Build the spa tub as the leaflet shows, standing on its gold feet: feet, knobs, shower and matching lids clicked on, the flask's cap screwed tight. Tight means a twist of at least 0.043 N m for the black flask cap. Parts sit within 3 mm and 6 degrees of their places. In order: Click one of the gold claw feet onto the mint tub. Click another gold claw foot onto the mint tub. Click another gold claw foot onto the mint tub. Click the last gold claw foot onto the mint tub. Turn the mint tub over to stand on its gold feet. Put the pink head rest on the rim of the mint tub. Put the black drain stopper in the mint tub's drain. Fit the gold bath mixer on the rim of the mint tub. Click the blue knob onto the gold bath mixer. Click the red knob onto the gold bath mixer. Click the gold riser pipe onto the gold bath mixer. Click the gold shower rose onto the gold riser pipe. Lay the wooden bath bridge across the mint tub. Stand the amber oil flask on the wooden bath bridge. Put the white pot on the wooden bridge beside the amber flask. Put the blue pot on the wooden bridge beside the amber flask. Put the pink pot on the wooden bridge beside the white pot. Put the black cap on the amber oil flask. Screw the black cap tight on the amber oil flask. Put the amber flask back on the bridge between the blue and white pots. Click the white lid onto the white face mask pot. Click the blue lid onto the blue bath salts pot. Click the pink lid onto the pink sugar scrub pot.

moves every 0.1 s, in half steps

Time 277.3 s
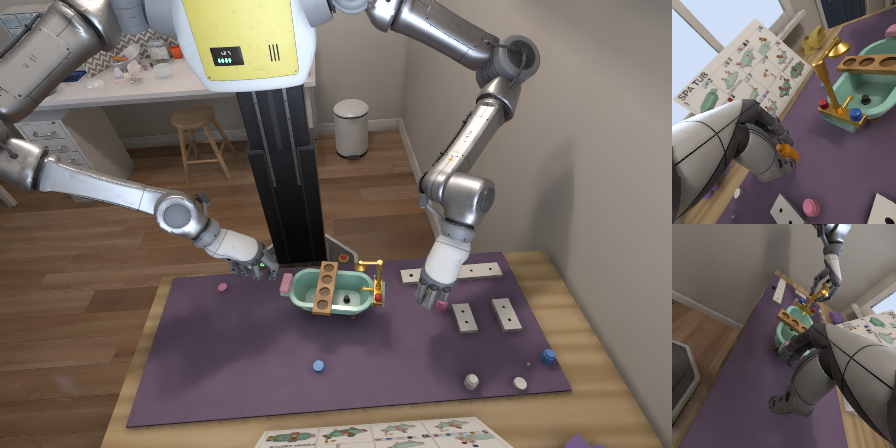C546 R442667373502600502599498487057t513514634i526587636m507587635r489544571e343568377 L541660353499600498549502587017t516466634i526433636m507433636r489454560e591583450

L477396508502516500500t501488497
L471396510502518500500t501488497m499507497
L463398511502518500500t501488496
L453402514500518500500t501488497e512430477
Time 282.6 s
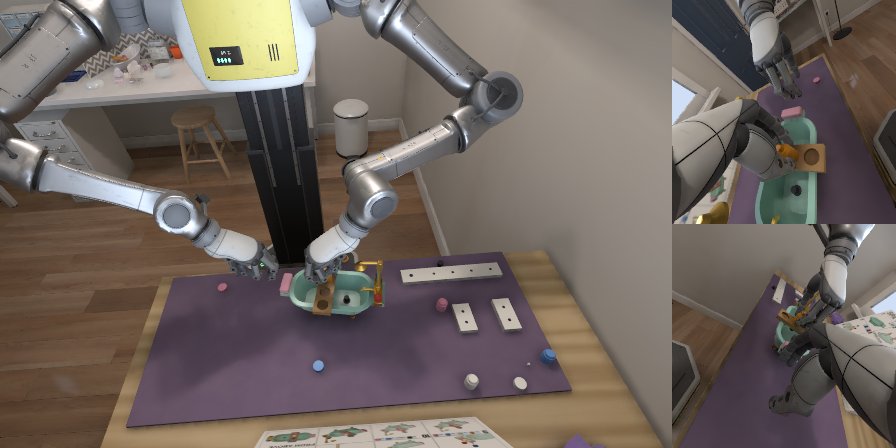C546 R442666373502600502599498487057t513514634i526587636m507587635r489544571e343568377 L486662368500600500592500540016t516466634i526434635m507433636r489453560e578592429

L498502502t498488497
L500504502t498488497
L500504502t498488497i500505499
Lt498488497
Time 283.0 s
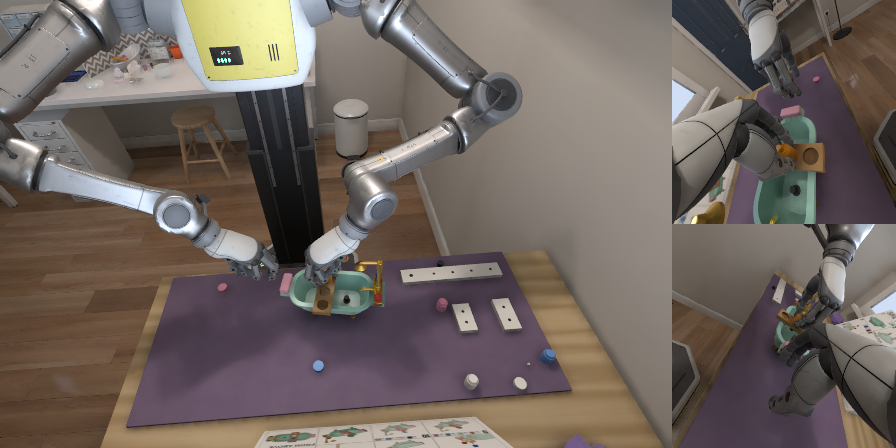C546 R442666373502600502599498487057t513514634i526587636m507587635r489544571e343568377 L486663368500600500592500540016t516466635i526434635m507433636r489453560e577593429

Lt498488497
L500500502t498488496
Lt498488496
Lt498488496
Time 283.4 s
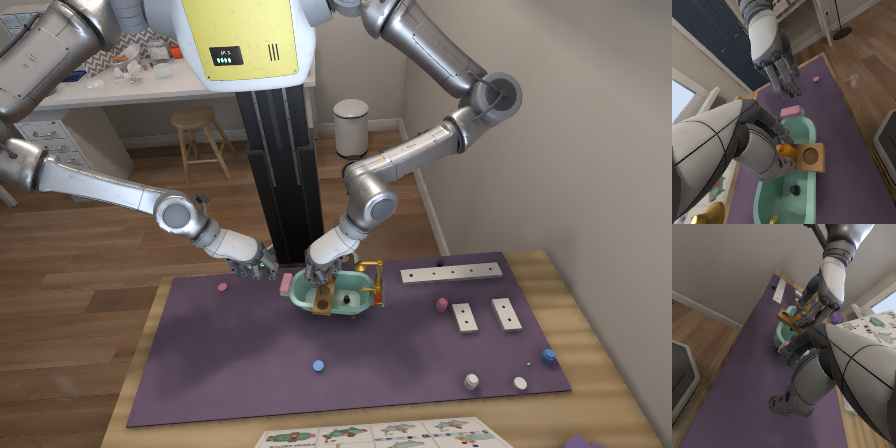C546 R442666373502600502599498487057t513514634i526587636m507587635r489544571e343568377 L486663368500600500592500540016t516466634i527434636m507433636r489453560e577593429

Lt498488496
Lt498488497
Lt499494498i499502499m500503499
Lt500500501i500501500m500501500
Lt500501500i500499500m500499500
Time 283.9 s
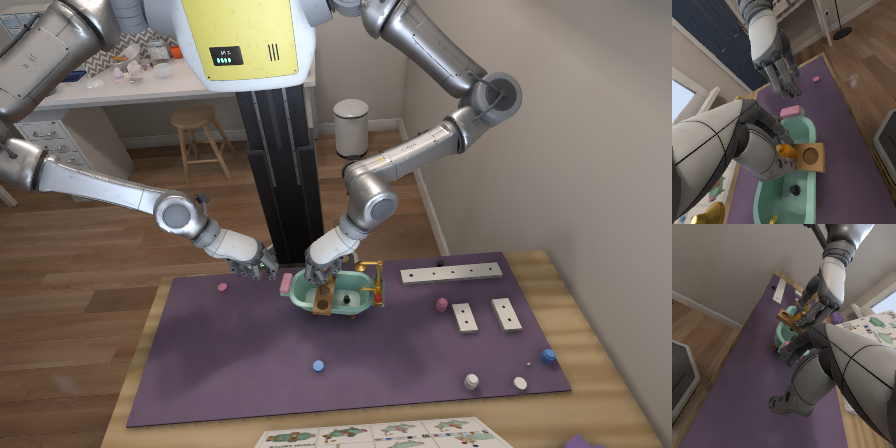C546 R442666373502600502599498487057t513514634i526587636m507587635r489544571e343568377 L486663368500600500592500540017t516467634i526433635m507433636r489453560e577593429

hold
Lt500500499i500498500m500499500
Lt500501500m500498500
Lt499505500i500495500m500494500
